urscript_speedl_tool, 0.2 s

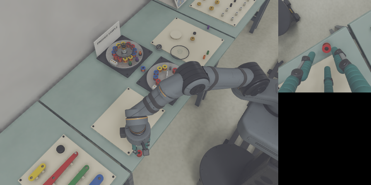R -21 1101 426, 2 100 1, -47 2 -89, 46. Base. Camera 2035, -2 84 55, 100 2 0

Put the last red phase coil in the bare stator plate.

speedl(in_tool([0.004, 0.022, 0.085, 0.03, 0.03, -0.30]), a=5)
rq_move(163)
set_base([0.000, 0.000, 0.00])
